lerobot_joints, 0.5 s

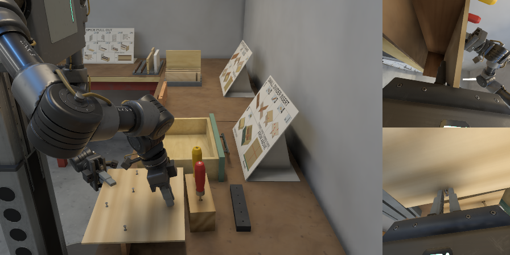R joints 53 43 -86 104 -61 -42 136, 459 -269 909, 26 2 -97, -5 100 0, 13. L joints -4 -1 -80 64 36 24 -79, 271 -172 887, 68 -73 0, 0 0 100, 5. Torso joints 939. Base. Camera 530 -995 1469, -1 91 -42, 100 2 0
{"right_j1.pos": 52.9, "right_j2.pos": 43.1, "right_j3.pos": -86.4, "right_j4.pos": 104.4, "right_j5.pos": -61.2, "right_j6.pos": -42.4, "right_j7.pos": 135.6, "right_grip.pos": 12, "left_j1.pos": -3.8, "left_j2.pos": -1.2, "left_j3.pos": -79.6, "left_j4.pos": 63.6, "left_j5.pos": 35.7, "left_j6.pos": 23.7, "left_j7.pos": -78.5, "left_grip.pos": 4, "t1.pos": 939.3, "forward.pos": 0.0, "left.pos": 0.0, "turn_left.pos": 0.0}

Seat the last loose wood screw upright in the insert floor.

{"right_j1.pos": 53.7, "right_j2.pos": 43.1, "right_j3.pos": -85.5, "right_j4.pos": 106.3, "right_j5.pos": -65.1, "right_j6.pos": -43.1, "right_j7.pos": 141.9, "right_grip.pos": 21, "left_j1.pos": -3.8, "left_j2.pos": -1.2, "left_j3.pos": -79.6, "left_j4.pos": 63.7, "left_j5.pos": 35.6, "left_j6.pos": 23.7, "left_j7.pos": -78.5, "left_grip.pos": 0, "t1.pos": 939.4, "forward.pos": 0.0, "left.pos": 0.0, "turn_left.pos": 0.0}
